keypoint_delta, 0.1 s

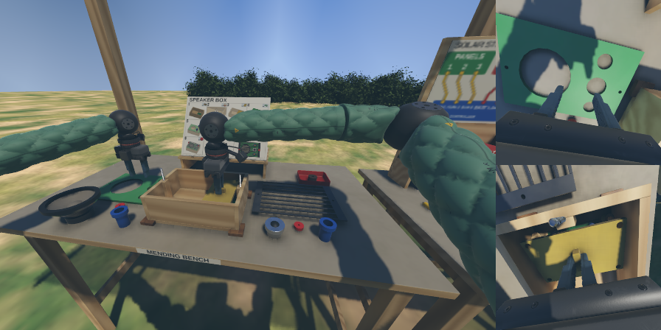R -96 312 475, -1 100 0, -15 0 -99, 11. L -446 323 603, 0 100 0, 99 0 -15, 56. Camera 397, 0 42 91, 100 0 0

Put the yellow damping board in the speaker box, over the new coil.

R499507500502500489505500511 L500500500
